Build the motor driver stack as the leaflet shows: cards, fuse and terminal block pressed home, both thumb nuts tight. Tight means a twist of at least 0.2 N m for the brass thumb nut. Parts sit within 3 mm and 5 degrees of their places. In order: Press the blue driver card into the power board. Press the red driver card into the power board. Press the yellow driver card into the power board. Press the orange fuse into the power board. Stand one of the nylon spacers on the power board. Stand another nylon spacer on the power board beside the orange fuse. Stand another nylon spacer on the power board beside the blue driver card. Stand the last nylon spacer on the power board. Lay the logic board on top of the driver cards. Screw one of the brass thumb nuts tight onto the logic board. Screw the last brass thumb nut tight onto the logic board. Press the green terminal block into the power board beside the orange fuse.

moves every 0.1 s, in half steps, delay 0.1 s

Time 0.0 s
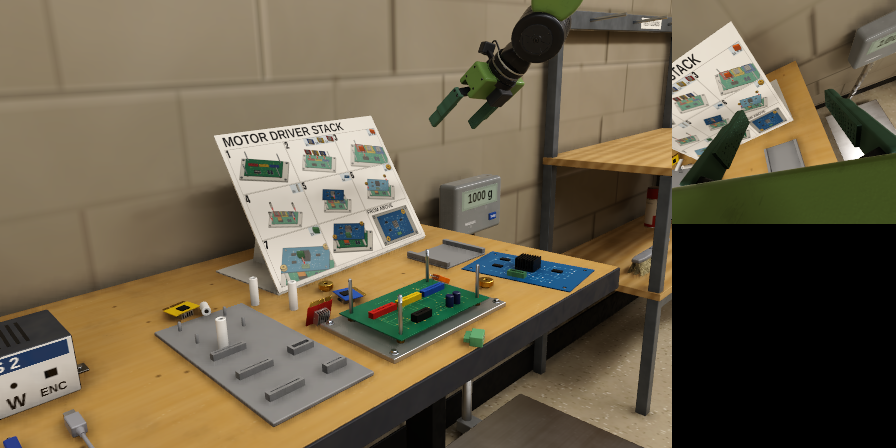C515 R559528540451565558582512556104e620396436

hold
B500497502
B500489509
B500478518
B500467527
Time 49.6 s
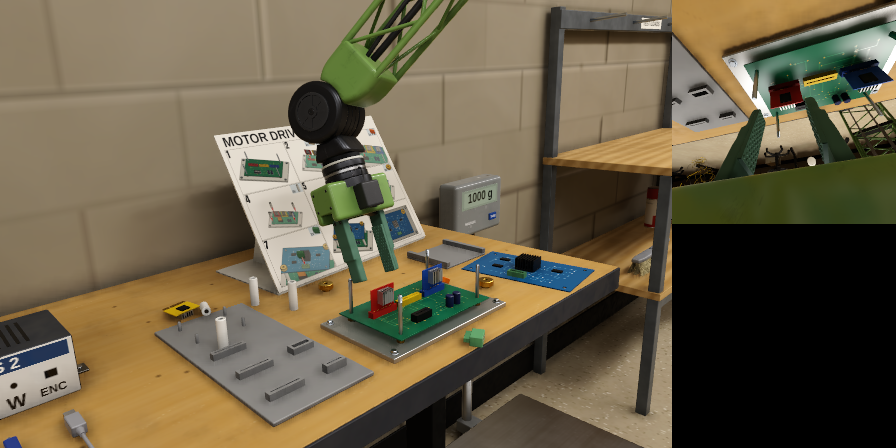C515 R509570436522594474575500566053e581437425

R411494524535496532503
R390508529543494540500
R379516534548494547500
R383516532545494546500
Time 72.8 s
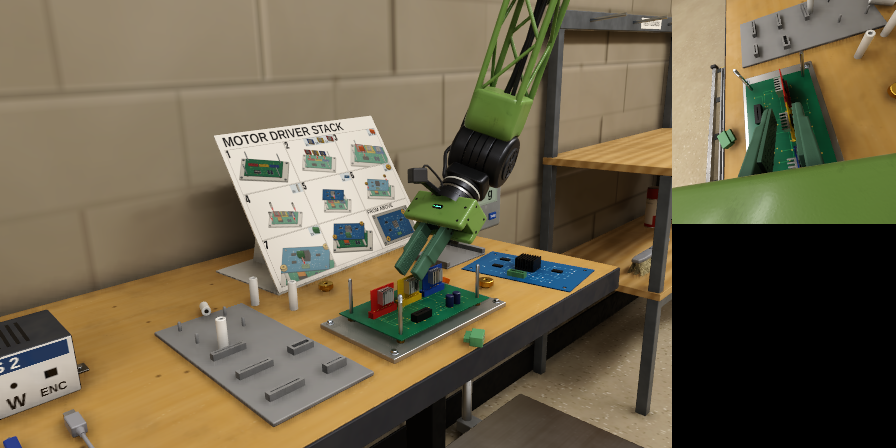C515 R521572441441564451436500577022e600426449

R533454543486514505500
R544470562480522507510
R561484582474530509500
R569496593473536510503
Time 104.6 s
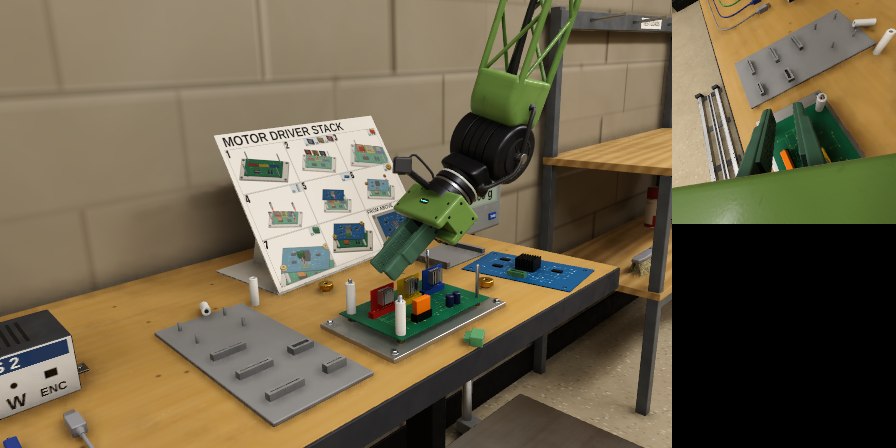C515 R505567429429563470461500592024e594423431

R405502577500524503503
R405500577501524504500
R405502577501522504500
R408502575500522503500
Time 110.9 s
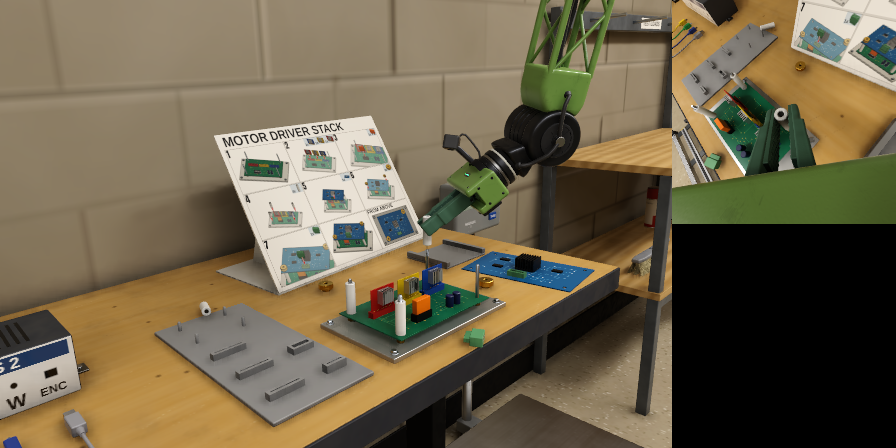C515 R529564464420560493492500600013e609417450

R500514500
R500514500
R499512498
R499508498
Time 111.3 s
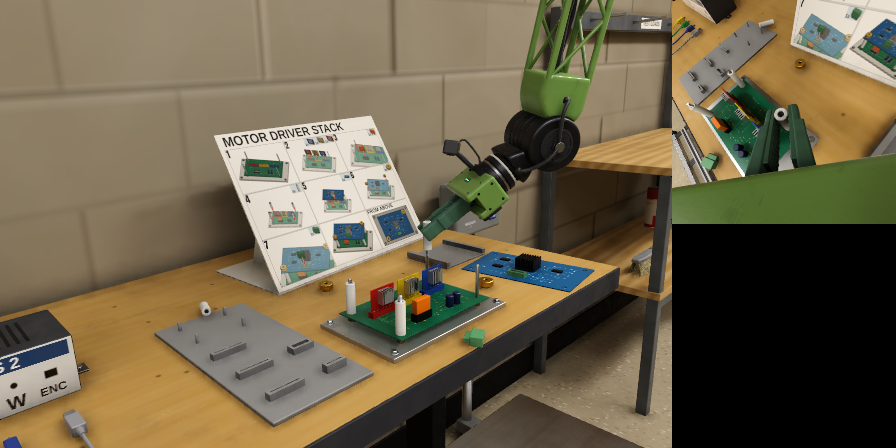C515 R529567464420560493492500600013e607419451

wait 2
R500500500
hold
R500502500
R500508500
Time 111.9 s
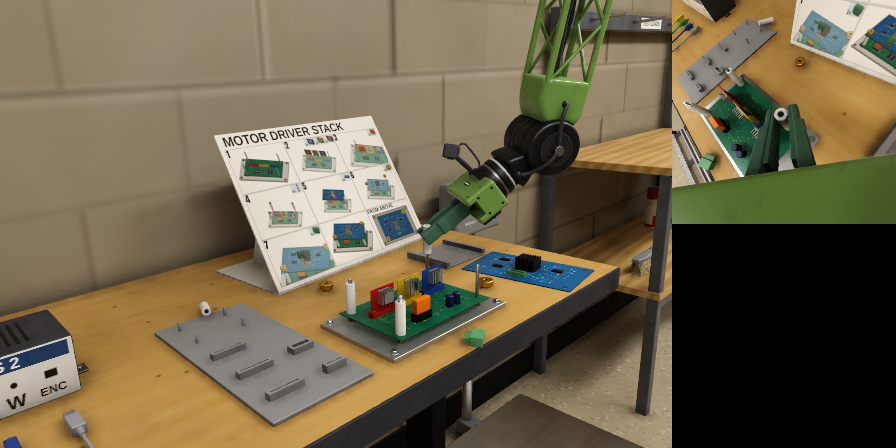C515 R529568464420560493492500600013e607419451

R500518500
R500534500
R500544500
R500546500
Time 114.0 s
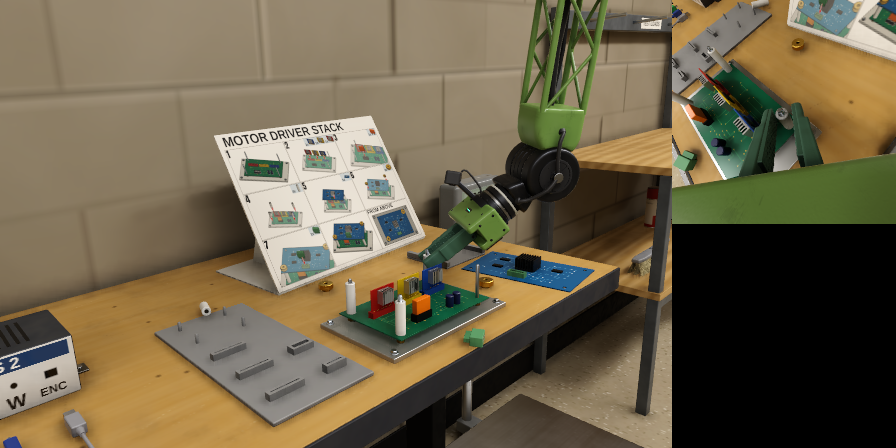C515 R530577464420560494492500600021e603425454

R489454498495502493500
R464462494494508487500
R441478490492512479500
R415498487491518474500
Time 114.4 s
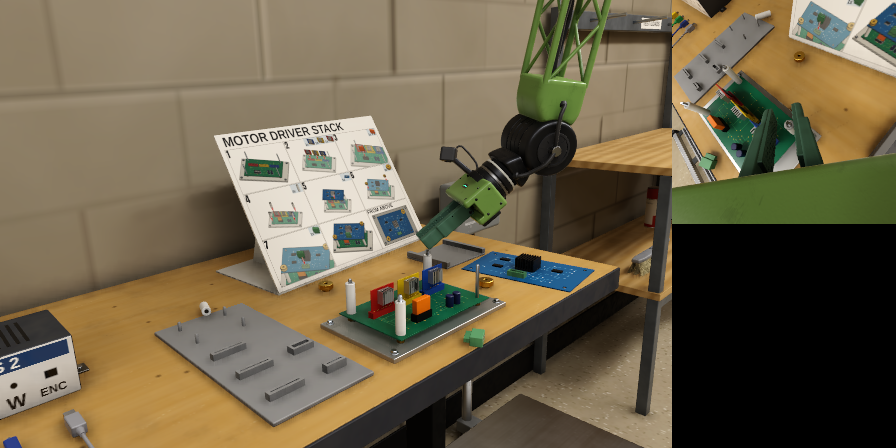C515 R525568463425565494496504600021e606417446

R402510486492524471500
R399516486496530471500
R404514489500532476500
R414512490502532482500
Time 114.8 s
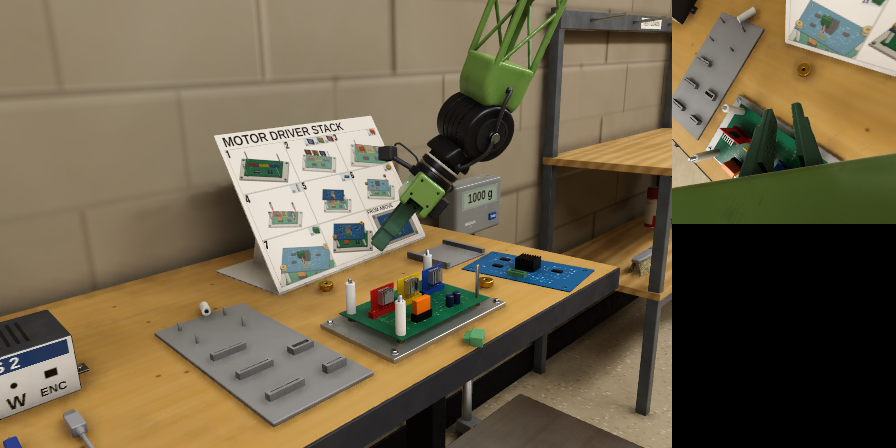C515 R505570460439579503515508599021e596421433

R424512493503530483500
R433510491504528488500
R438508492506526491500
R432512494507530493500
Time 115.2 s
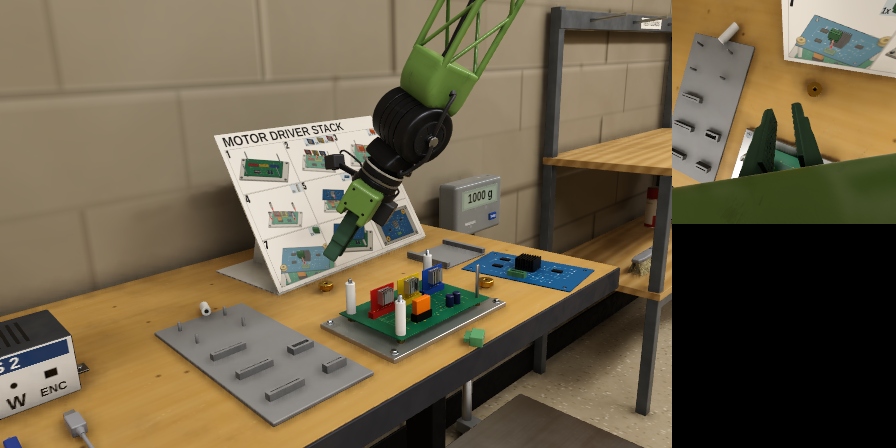C515 R490573458450585516536504593021e587428424

R418512495511536495500
R409514493513542498500
R407512493516546501500
R405512494516548506500
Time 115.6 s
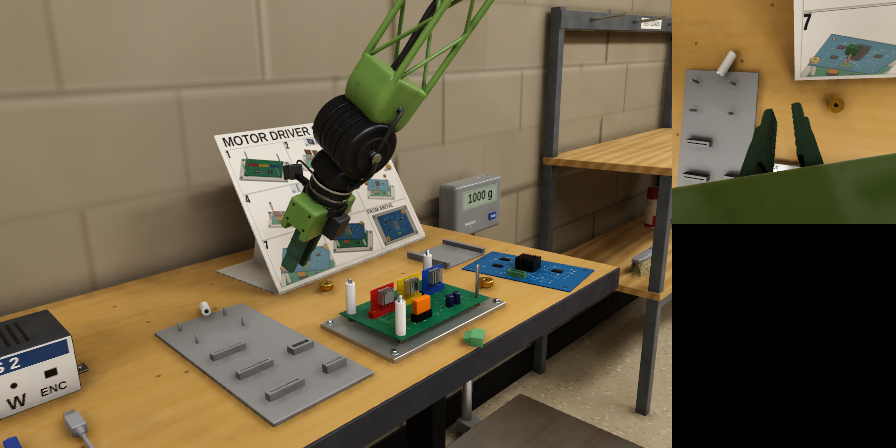C515 R473576456460585535560496580021e575441414

R401514492518552512500
R400516490522554517500
R410516490522550521500
R424516493521542522500
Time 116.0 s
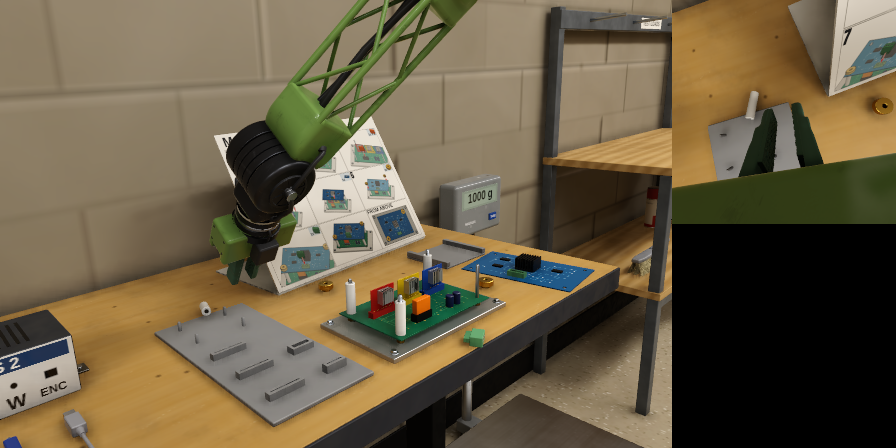C515 R453578454471576558586494551021e562464403

R449516497516530518500
R468518500511518512500
R486514505
R493510505
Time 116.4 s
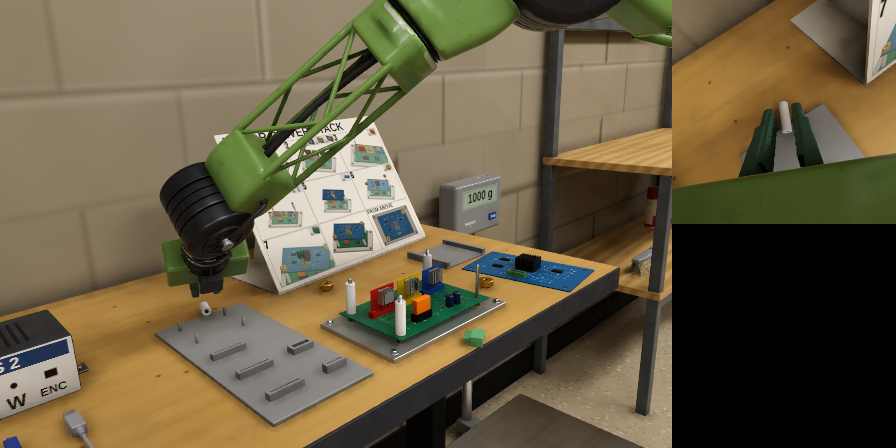C515 R443582454476567570594499533021e556479399

hold
hold
hold
hold
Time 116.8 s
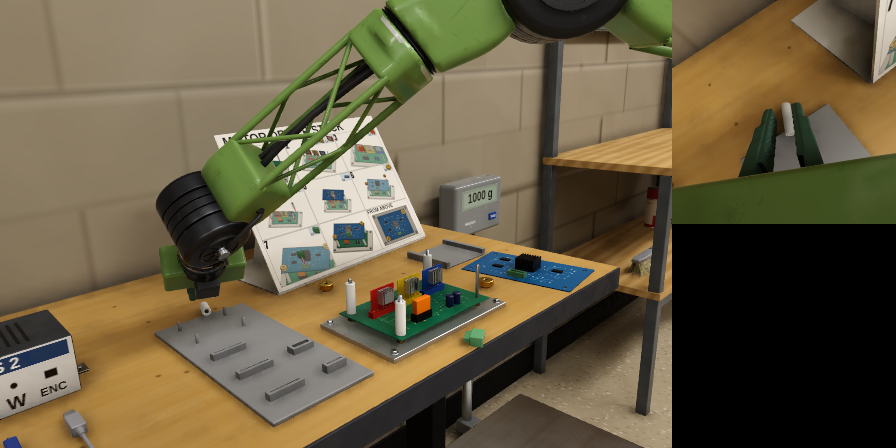C515 R443583454476567570594500533021e556479399

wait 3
R498510504501500502500
R499520508504502502500
R498530514504502502500
R496528515504500502500
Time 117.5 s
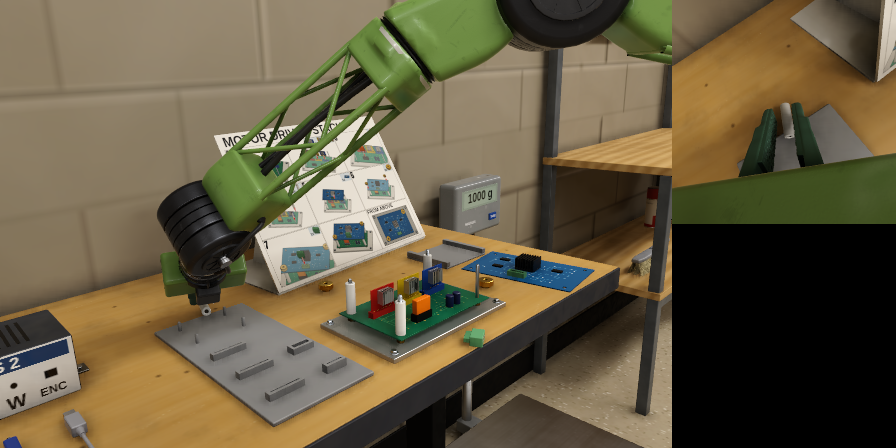C515 R442586456476565572595500532021e555483400

R496522512504500502500
R497516507
R498506501
hold
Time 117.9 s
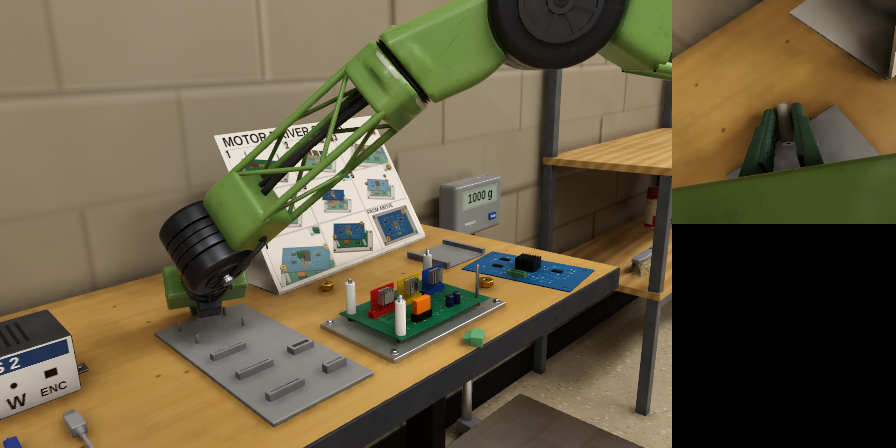C515 R442590458475564573595500532021e554486400

R500500500500500500479
R500500500
hold
hold
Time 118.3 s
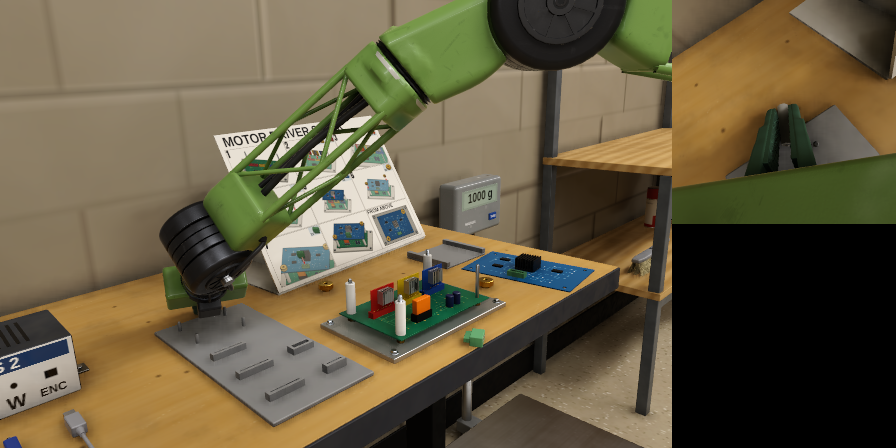C515 R442590458475564573595500532013e554486400

hold
hold
R500492500
R502484499
R509474499503494493500
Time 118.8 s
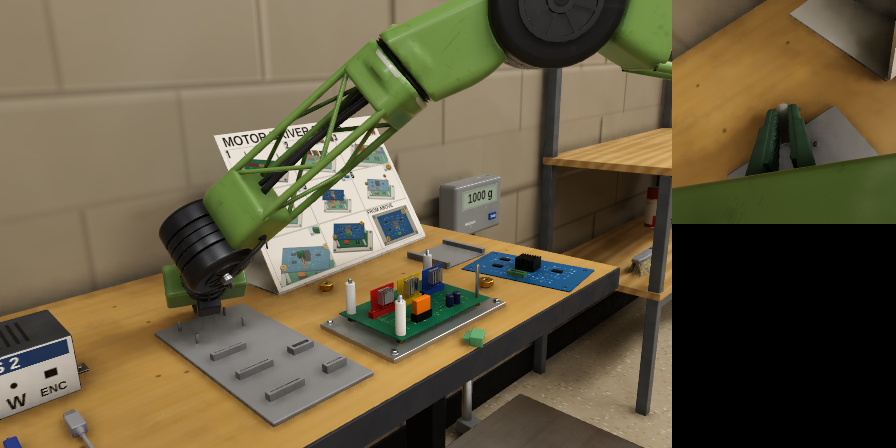C515 R442588458475564573595500532013e554485400

R519468499504486485500
R536466499509476474500
R552466497513468464500
R567476494515458452500
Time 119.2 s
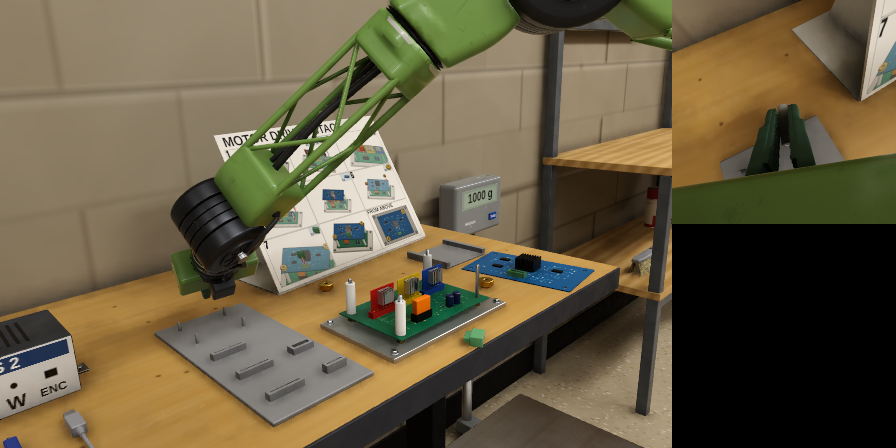C515 R449581457474563573586481547013e558473400

R577484492516452447500
R583486493517448444500
R583488493517448444500
R583488493517448444500
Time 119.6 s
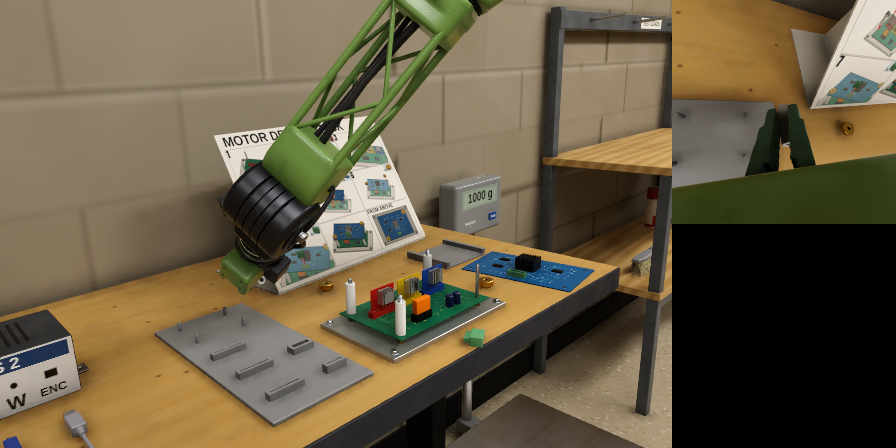C515 R466578455472565571549446568013e565456400

R583488493515446445500
R584486494515446445500
R586486493516446447500
R585488491515444448500
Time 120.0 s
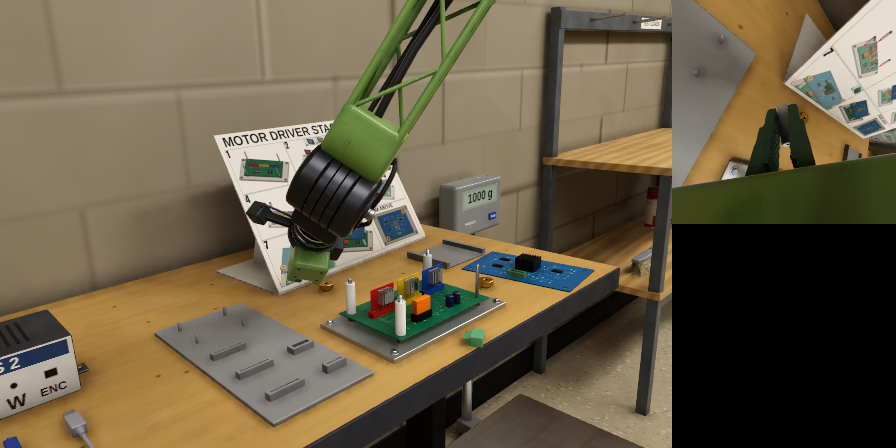C515 R484575454470567568495428569013e573441401

R586488493515442448500
R587486492515442448500
R586486490513442449500
R587486492514442451500
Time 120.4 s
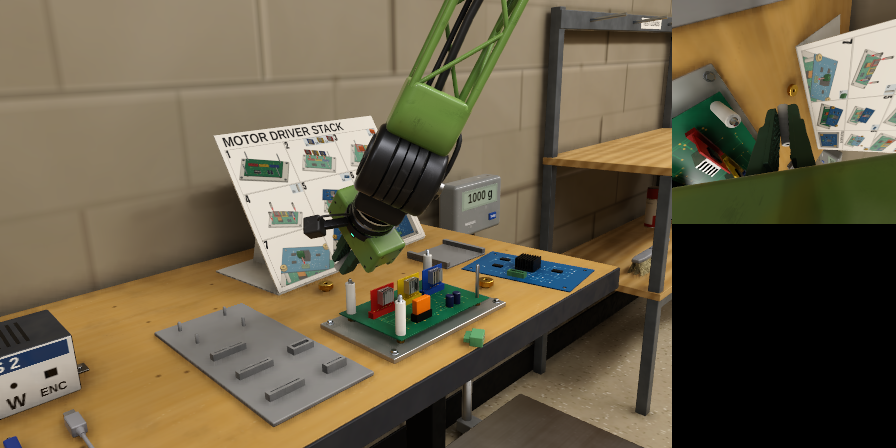C515 R502572452468572562442434547013e582428403

R589488494514442451500
R589488491512440452500
R589486491511438453500
R590486492512438455500
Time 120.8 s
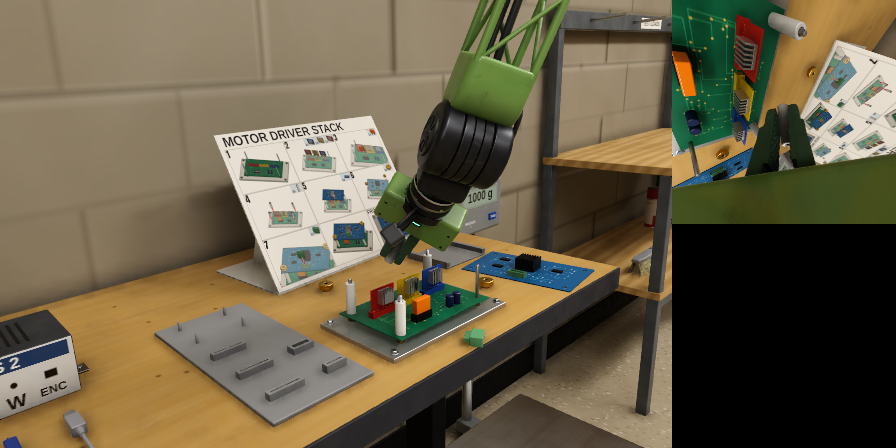C515 R521569450467577555410457506013e591417406

R590488492512438455500
R589488491512438457500
R585490491509440461500
R571496493507450468500
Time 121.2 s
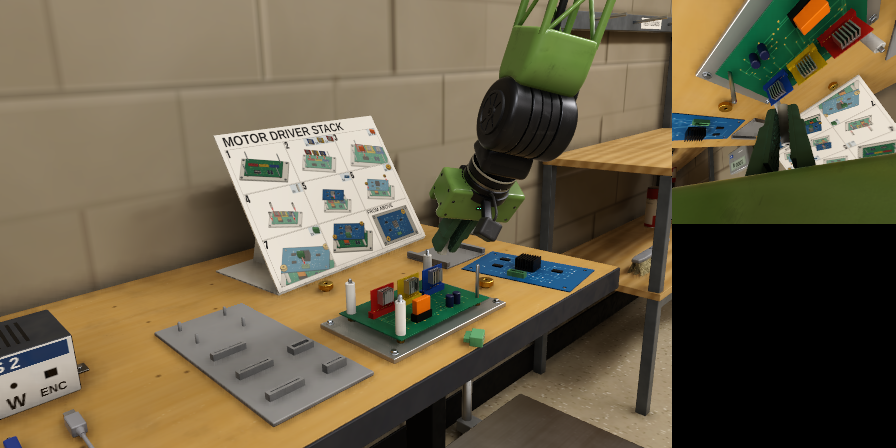C515 R540567448468582547409487461013e601407409

R555502495505462477500
R534508496504478485500
R516512498501490492500
R506514501
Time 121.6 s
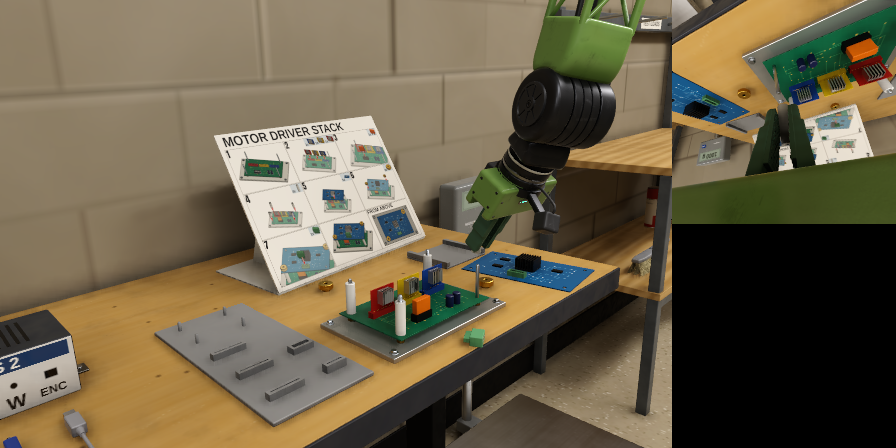C515 R548568447470585544417500444013e604405410

R503508500500498500500
R500504500
hold
hold
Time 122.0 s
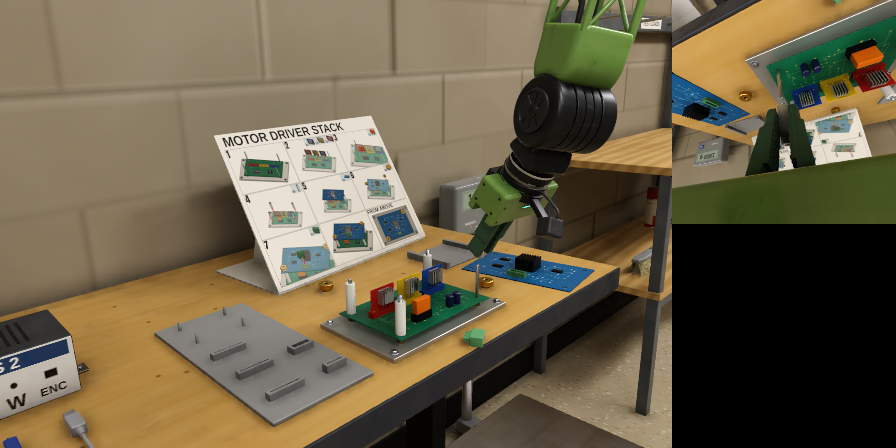C515 R549569447469585544418500443013e603406411

hold
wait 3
R500504500498500497500
R500510500495500496500
R500514500
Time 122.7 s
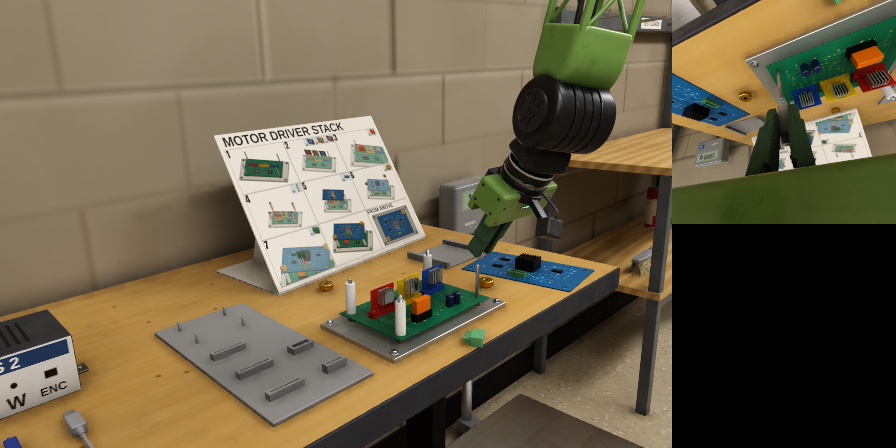C515 R549570447471586543418500443013e603406411

R500514500
R500510500
R500508500
hold
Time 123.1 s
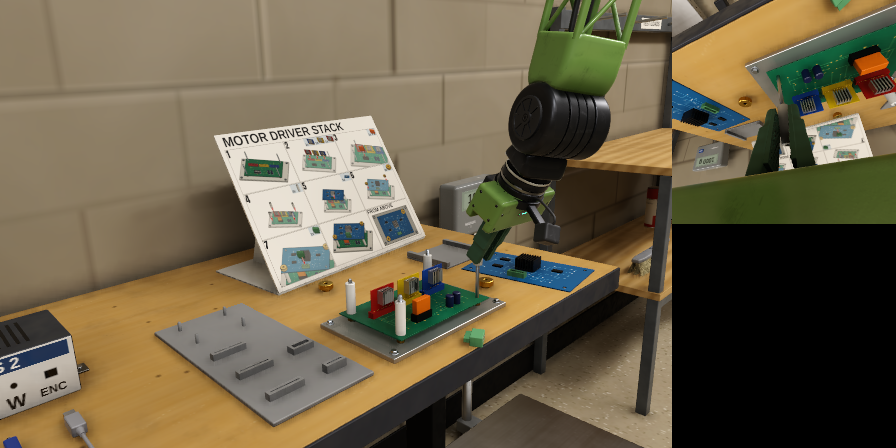C515 R549572447471586542418500443013e601408412

hold
hold
R500508500
R500520500
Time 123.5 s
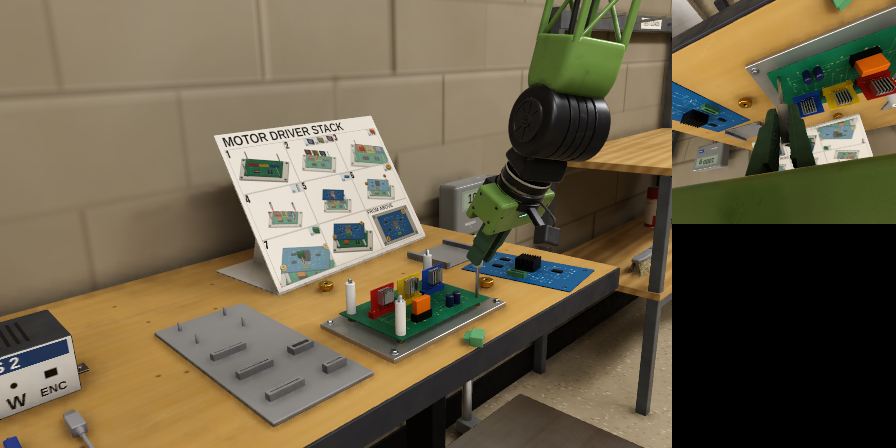C515 R549573447471586542418500443013e601408412

R500536500499500498500
R500544500
R500544500500500500500
R502538499
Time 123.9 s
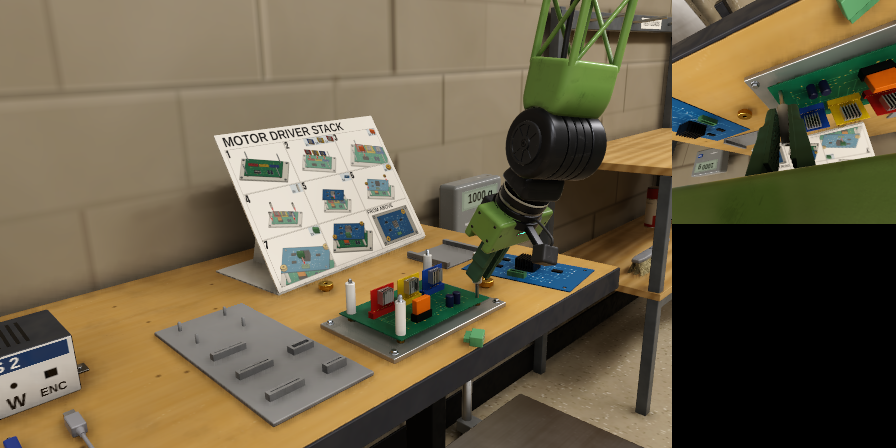C515 R549582447471586541418500443013e595415414

R500526500
R500514500
hold
hold
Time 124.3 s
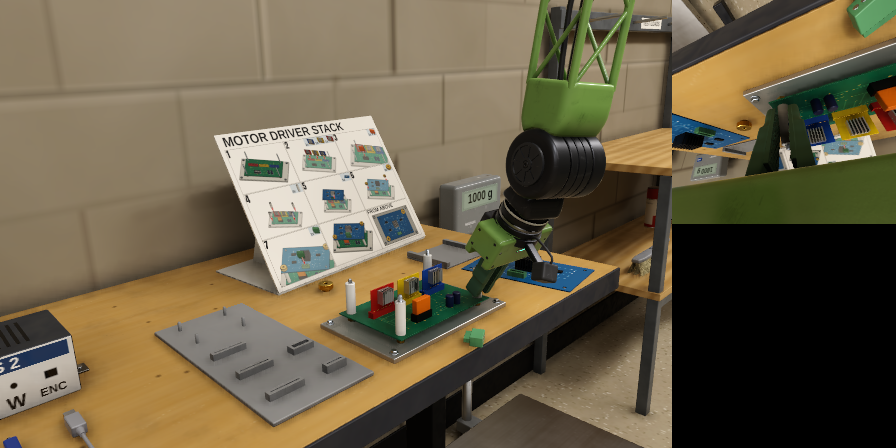C515 R549585447471586541418500443013e592418414

hold
R500500500500500500510
R500500500500500500508
hold
hold
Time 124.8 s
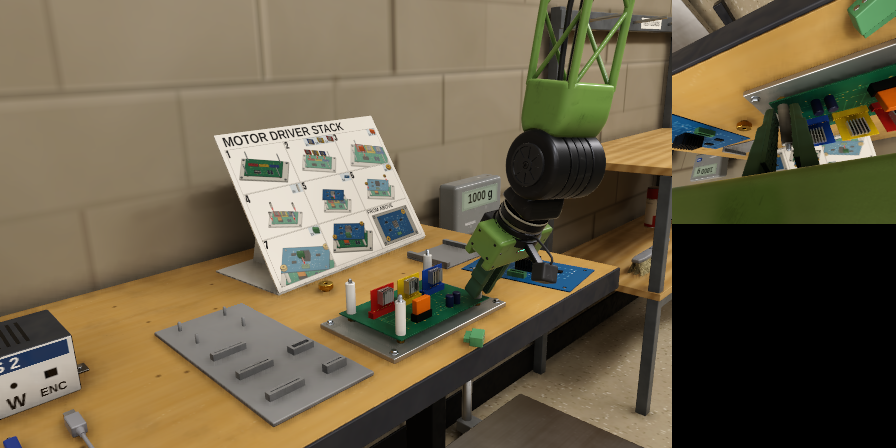C515 R549585447471586541418500443021e592418414

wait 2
R502494496
R504488492
R507474490
R511464487
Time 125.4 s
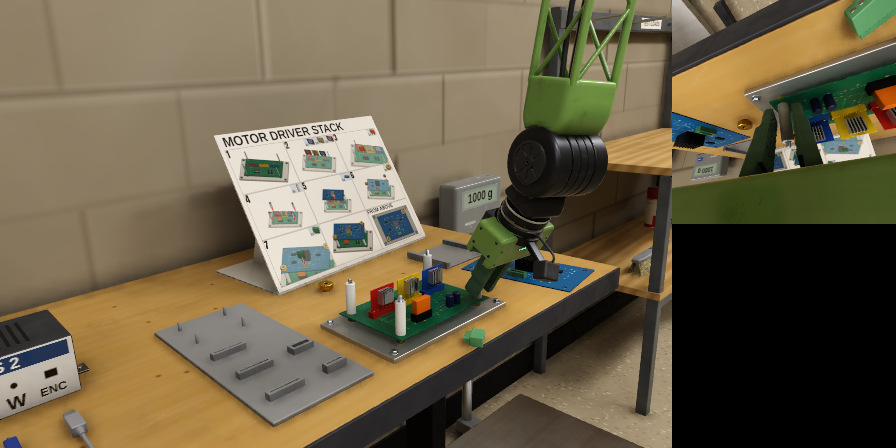C515 R549583446471586541418500443021e594416413

R513450491
R516446498501498502506
R526454519503496500500
R536468541504494502509
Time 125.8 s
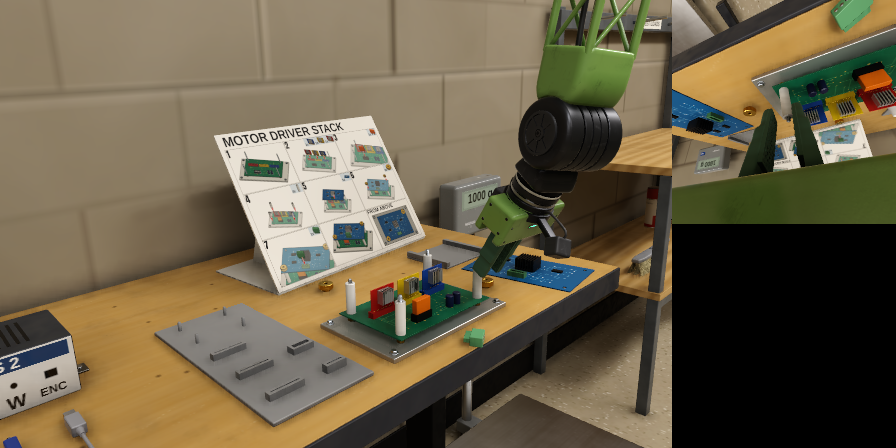C515 R552573445470586542419500442027e602407412

R546490565506492505500
R558508582508488504509
R563520592509486506500
R568522596507484507506
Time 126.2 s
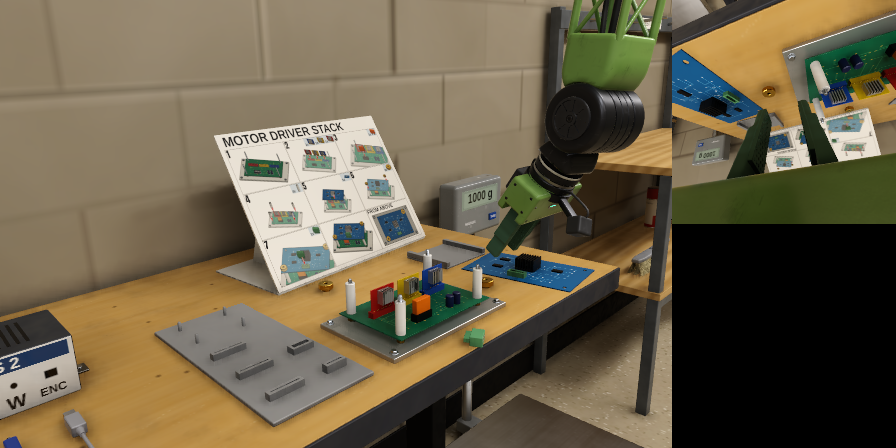C515 R563572460465583543423501436042e607407427

R570524595507484507500
R568524592507484507500
R557524577507488507500
R544522559505490507500
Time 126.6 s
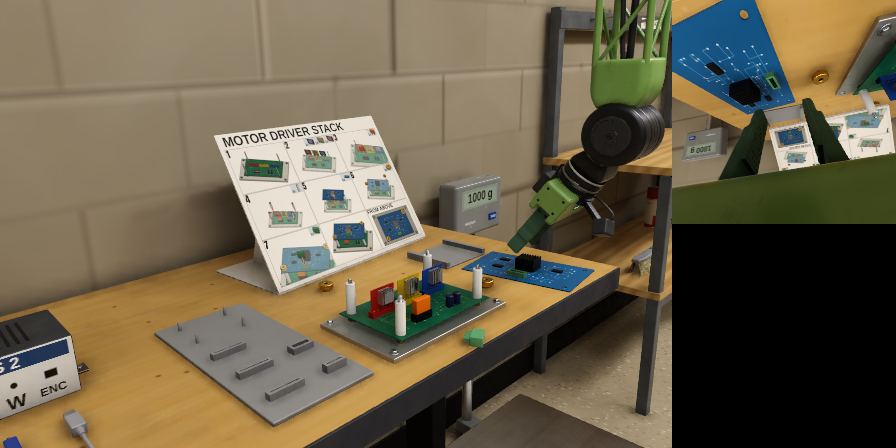C515 R577577480456579543431500428047e613413450

R525520539
R512518524501498502500
R503514510
R501508504
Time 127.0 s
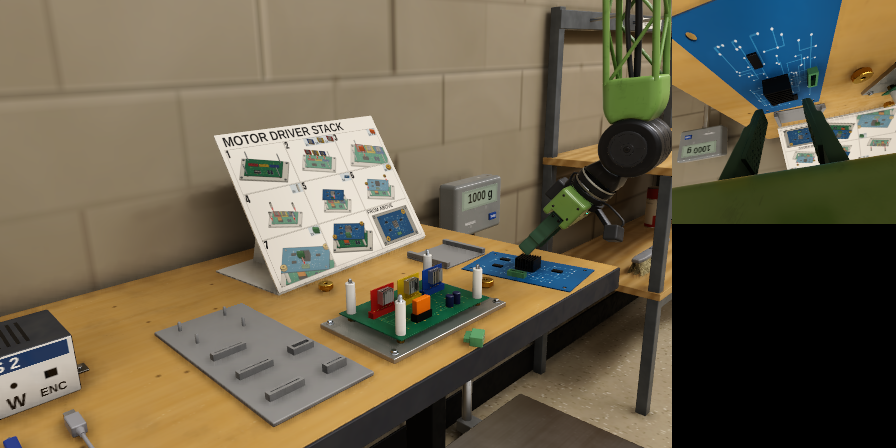C515 R582581487452577543434500425047e614417459

hold
hold
hold
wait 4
R497510502
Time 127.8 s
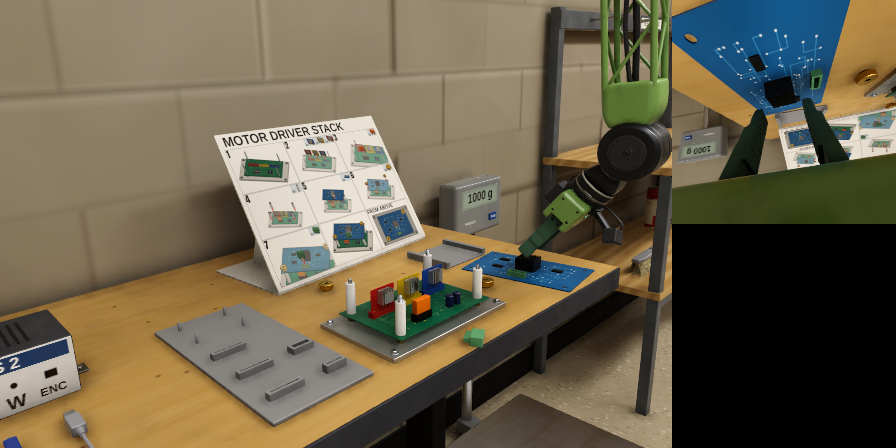C515 R582582487452577543433500425047e614418459

R493520505
R492528506
R492528506
R493522505
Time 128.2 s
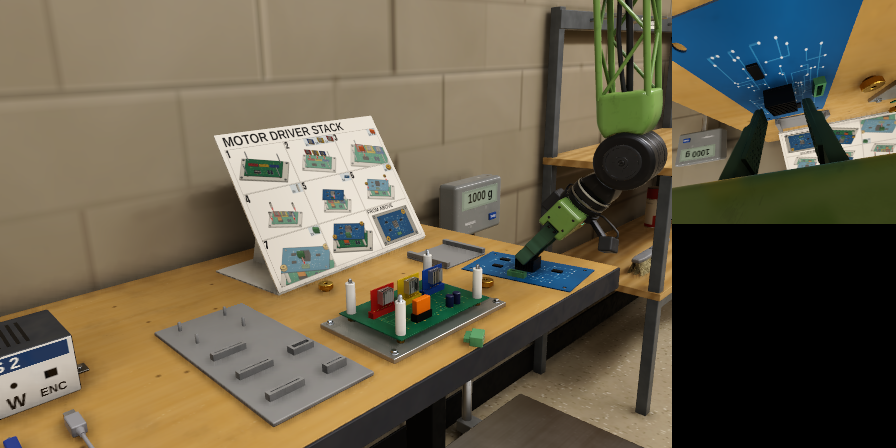C515 R581587488452577543433500425047e611423462

R495516503
hold
hold
R501500502500498500460
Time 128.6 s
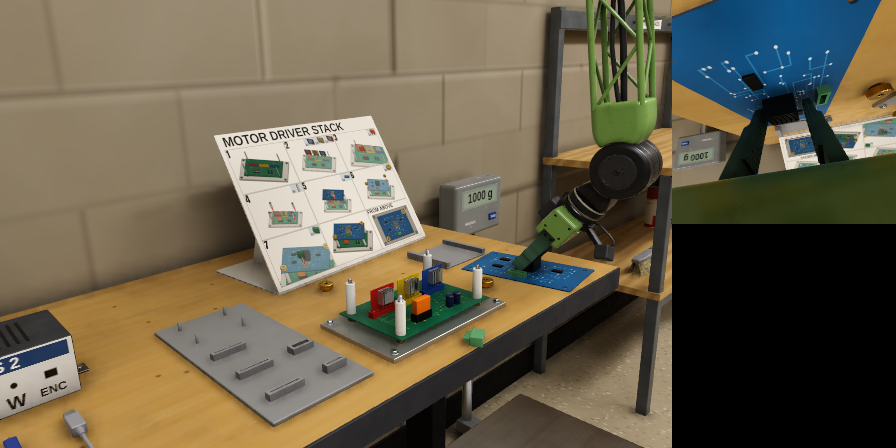C515 R580589489452577543433500425047e610425462

R501500502500498500460
R500500500500500500460
R499500498500500500463
hold
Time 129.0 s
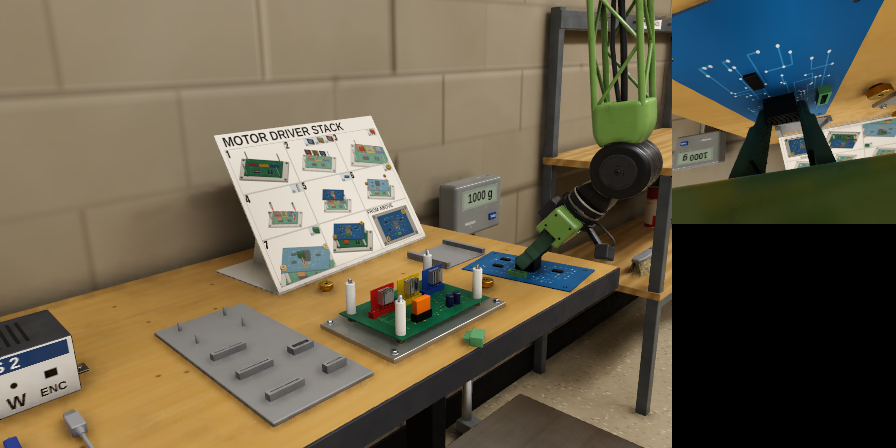C515 R580589489452577542434500425034e610425463

hold
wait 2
R502492499
R503482498
R505464497
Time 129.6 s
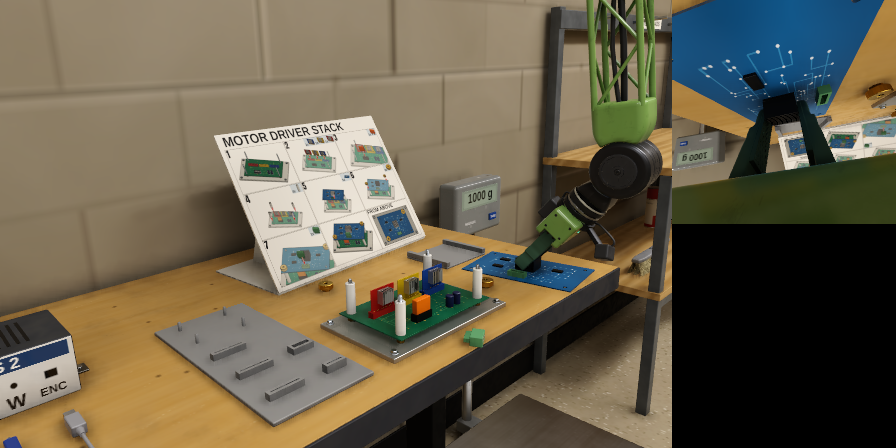C515 R580588489452577542434500425033e611423462

R503450498
R502432496
R498418494500498500500
R486420488500490500500
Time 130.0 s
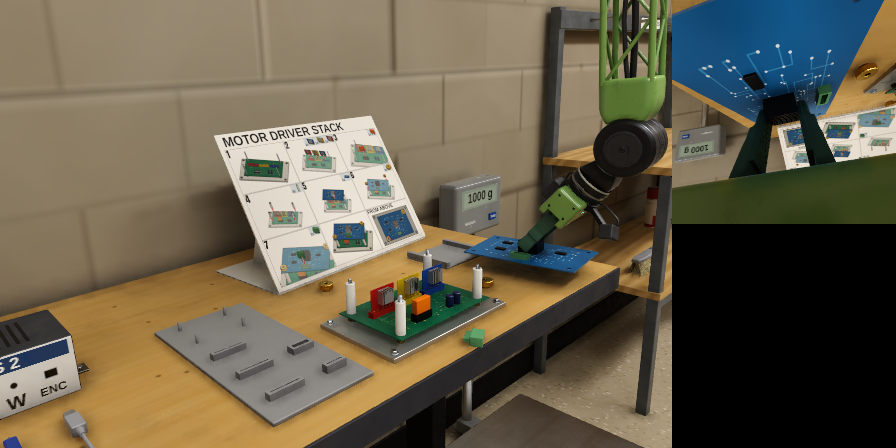C515 R581576488452577542434500425033e620410455

R469434478500480500500
R446456462500466500500
R430472447500454503500
R418488436500446503500
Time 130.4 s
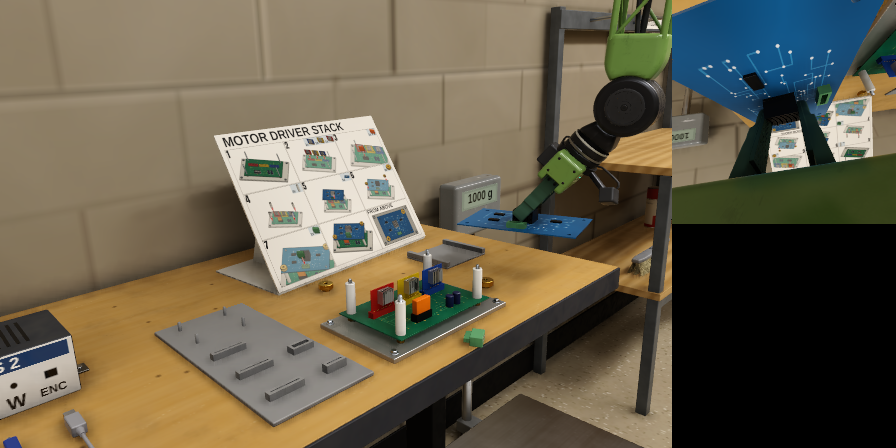C515 R573564482445577533449500414033e625401448

R413498429498440501500
R415502428500440500500
R418504433498442501500
R421504433498444501500
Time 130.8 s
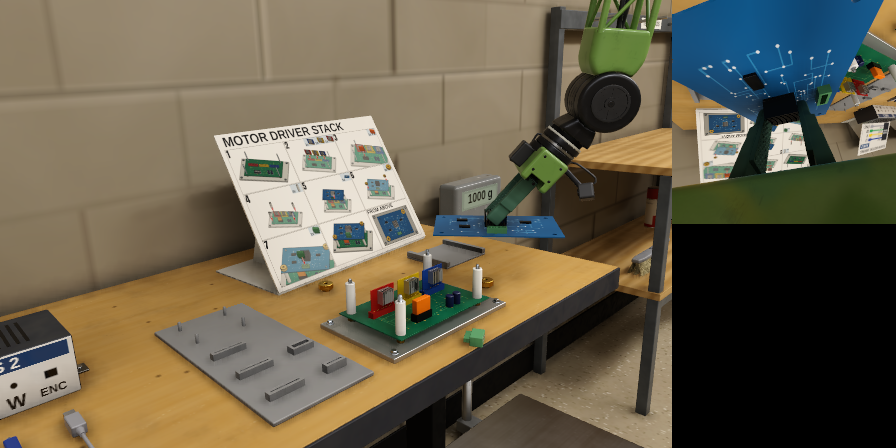C515 R555563467436577508489500401033e621404445

R426502437498446501500
R427502439498448501500
R428504440498450501500
R430504439500450500500
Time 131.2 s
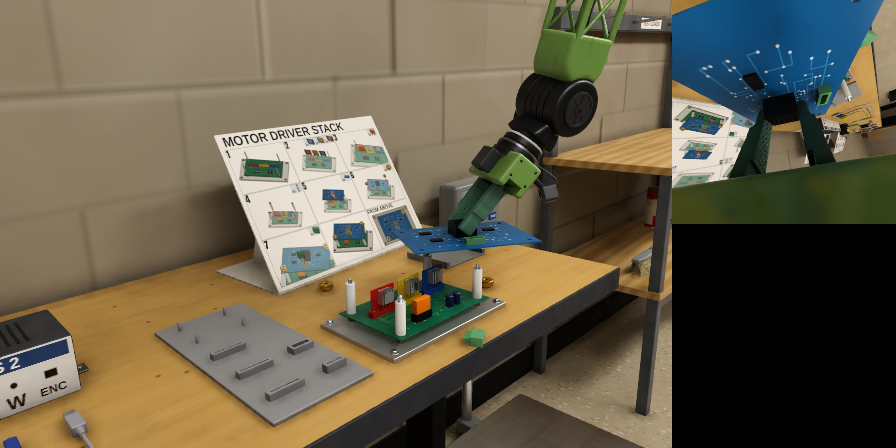C515 R539563454438576482527500404033e614408443

R430502439501448502500
R437508446500454500500
R454514459499464498500
R471514474500476500500
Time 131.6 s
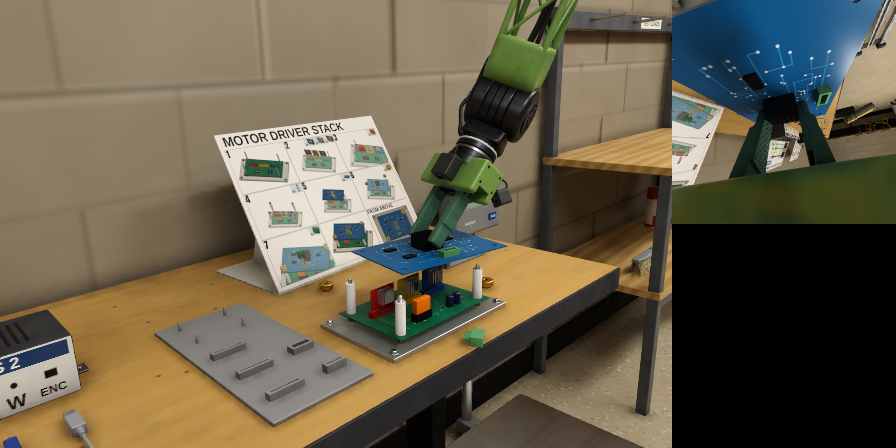C515 R525565443448577463558500419033e606415441

R484514484498488501500
R494512495498494501500
R497508500
R500506500500500500500
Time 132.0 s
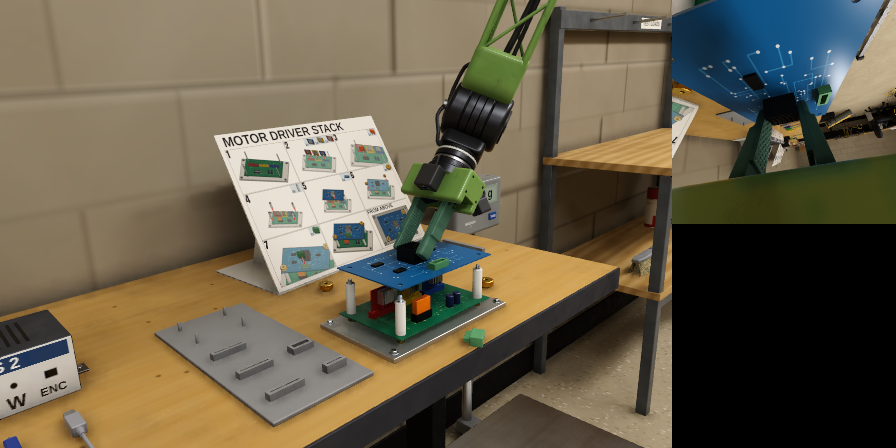C515 R522567440451576458566500424033e603418441

hold
hold
hold
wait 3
R500504500
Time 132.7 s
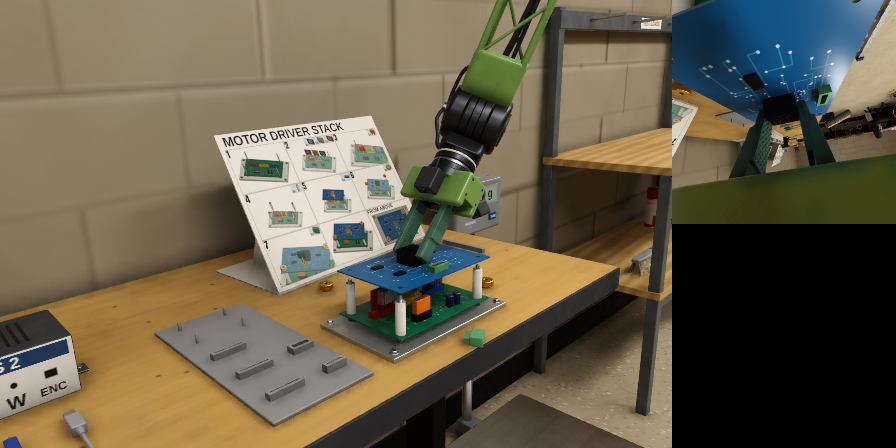C515 R522568440451576458565500424033e602418441

R500508500
R498512501
R500512500
R500510500
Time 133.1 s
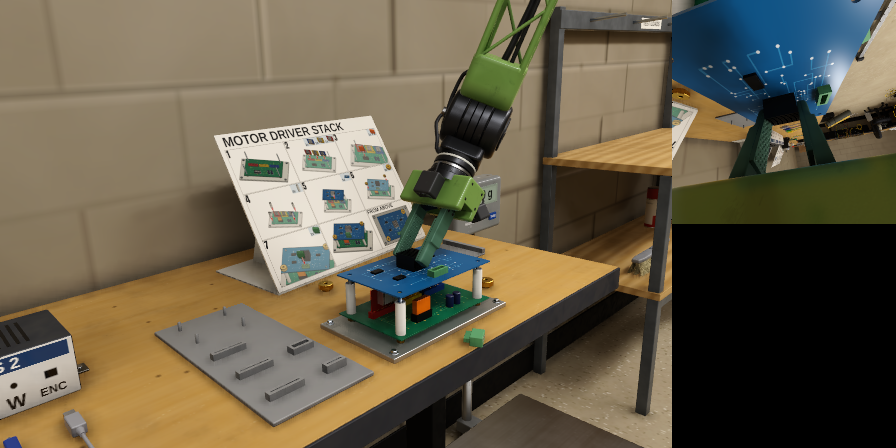C515 R522570440451576458565500424033e601420442

R500510500
R500508500
R500506500
R500504500
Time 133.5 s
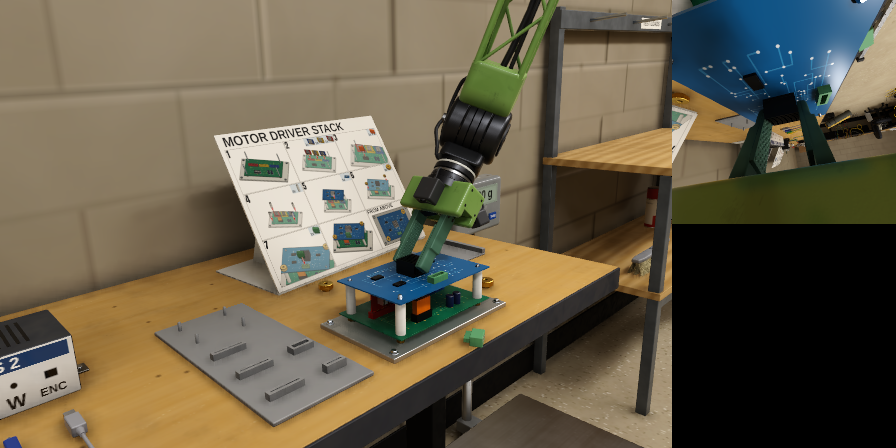C515 R522572440451576458565500424033e600421442

hold
hold
R500500500500500500500
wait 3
R500500500500500500510
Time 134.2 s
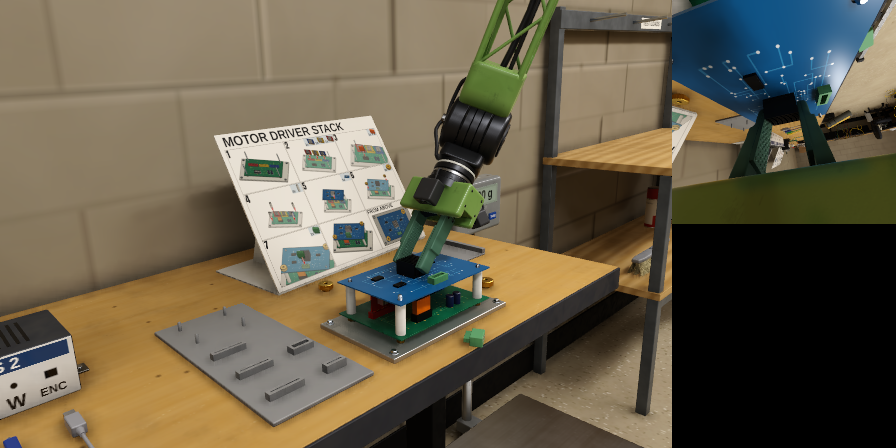C515 R522572440451577458565500424033e600421442

R500500500500500500507
hold
hold
hold
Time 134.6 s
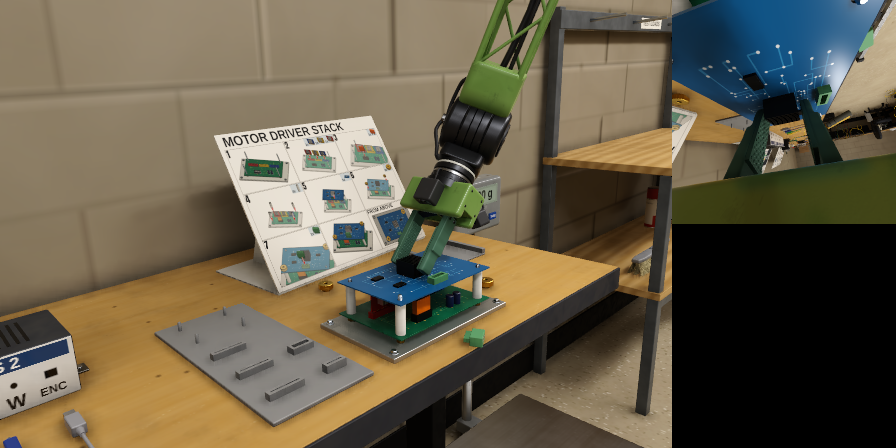C515 R522572440451577458565500424040e600421442

hold
R500494500
R499484498
R499466498
R497452502503500500500
R491450509511502505500
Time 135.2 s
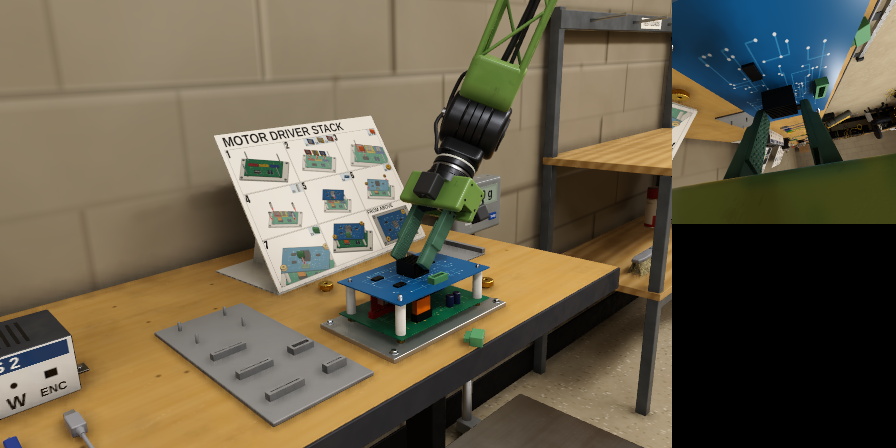C515 R522567439451577458565500424040e603416440

R483458514520504508500
R471478525533504508500
R463496534543506509500
R463514538547506504500
